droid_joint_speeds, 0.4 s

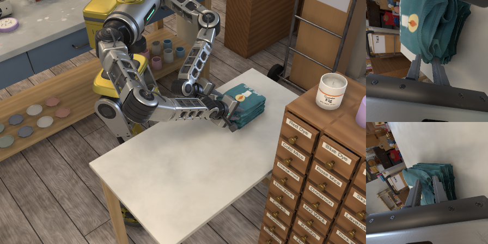R joints 83 52 -116 104 -93 9 81, 484 -108 85, 41 67 -61, -36 -50 -79, 25. L joints 78 -22 -115 75 -120 114 -116, 383 -42 85, 49 61 -62, -36 -51 -78, 25. Torso joints 438. Base. Camera 643 -1244 1139, -23 68 -70, 95 30 -2

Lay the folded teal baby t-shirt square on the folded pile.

[0.31, -0.13, 0.01, 0.00, 0.12, 0.73, 0.17, 0.77, 0.24, 0.30, 0.24, 0.42, 0.30, -0.31, 0.11, 0.75, 0.003, 0.000, 0.000, 0.000]
